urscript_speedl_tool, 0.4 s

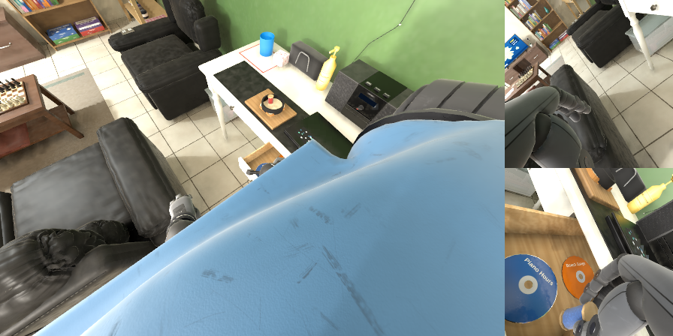R 126 696 309, 21 97 -9, 39 0 92, 21, tips 17 27 123, 25 63 124, 6 65 124, -14 43 57. L -200 591 118, 0 100 0, 60 0 -80, 96, tips 17 13 122, 29 -106 123, 6 -107 125, -18 -107 121. Camera 1453, 0 90 44, 100 0 0

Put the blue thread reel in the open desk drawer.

speedl(in_tool([0.026, 0.001, 0.099, 0.00, 0.00, 0.00]), a=5) # right
rq_move(240) # right
set_thumb([0.000, 0.000, 0.000]) # right
set_index([0.000, 0.000, 0.000]) # right
set_middle([0.000, 0.000, 0.000]) # right
set_ring([0.000, 0.000, 0.000]) # right
speedl(in_tool([-0.001, 0.000, 0.000, 0.00, 0.00, 0.00]), a=5) # left
rq_move(0) # left
set_thumb([0.000, 0.000, 0.000]) # left
set_index([0.000, 0.000, 0.000]) # left
set_middle([0.000, 0.000, 0.000]) # left
set_ring([0.000, 0.000, 0.000]) # left
